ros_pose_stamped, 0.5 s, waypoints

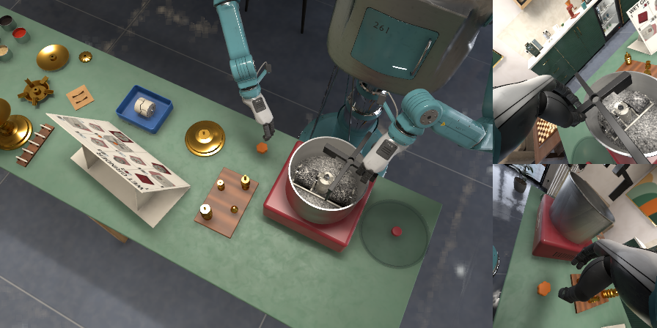R 389 -261 173, 0 0 -100, 59 81 0, 55, tips 15 12 125, 21 82 126, 4 82 125. L 478 78 370, -3 -7 -100, -99 16 2, 8, tips 15 -35 125, 21 -58 125, 4 -58 125. Base. Camera 987 14 1360, -35 -20 -92, -47 88 -2
right_pose: {position: {x: 0.3890, y: -0.2615, z: 0.1727}, orientation: {x: 0.308, y: 0.951, z: 0.002, w: 0.001}}
right_gripper: {position: 0.0553}
right_thumb: {thumb_x: 0.0153, thumb_y: 0.0117, thumb_z: 0.1246}
right_index: {index_x: 0.0208, index_y: 0.0817, index_z: 0.1256}
right_middle: {middle_x: 0.0044, middle_y: 0.0823, middle_z: 0.1249}
left_pose: {position: {x: 0.4779, y: 0.0777, z: 0.3704}, orientation: {x: 0.649, y: -0.760, z: 0.014, w: 0.035}}
left_gripper: {position: 0.0082}
left_thumb: {thumb_x: 0.0147, thumb_y: -0.0352, thumb_z: 0.1249}
left_index: {index_x: 0.0212, index_y: -0.0583, index_z: 0.1246}
left_middle: {middle_x: 0.0040, middle_y: -0.0585, middle_z: 0.1248}
base: {forward: 0.0000, left: 0.0000, turn_left: 0.000}

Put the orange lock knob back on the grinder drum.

right_pose: {position: {x: 0.3900, y: -0.2611, z: 0.0908}, orientation: {x: 0.241, y: 0.971, z: 0.001, w: 0.003}}
right_thumb: {thumb_x: 0.0152, thumb_y: 0.0118, thumb_z: 0.1245}
right_index: {index_x: 0.0208, index_y: 0.0819, index_z: 0.1256}
right_middle: {middle_x: 0.0044, middle_y: 0.0827, middle_z: 0.1247}
left_pose: {position: {x: 0.4793, y: 0.0417, z: 0.3647}, orientation: {x: 0.693, y: -0.719, z: 0.017, w: 0.044}}
left_gripper: {position: 0.0000}
left_thumb: {thumb_x: 0.0167, thumb_y: -0.0604, thumb_z: 0.1148}
left_index: {index_x: 0.0199, index_y: -0.0443, index_z: 0.1195}
left_middle: {middle_x: 0.0050, middle_y: -0.0475, middle_z: 0.1188}
